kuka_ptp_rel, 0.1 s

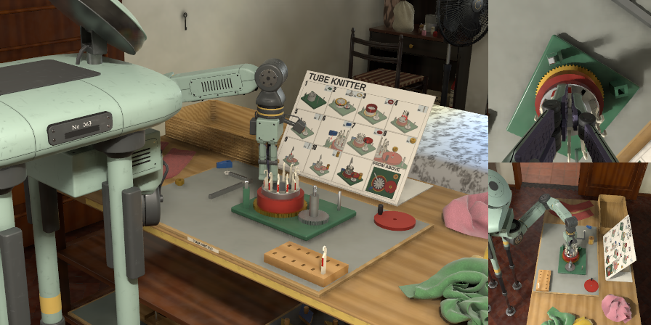R joints -57 106 69 113 67 102 -1, 636 -18 114, 0 0 -100, 86 50 0, 4. Torso joints 581. Base. Camera -648 -1124 763, 69 64 -34, 68 -73 1

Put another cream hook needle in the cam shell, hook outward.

GRIP(18.9)
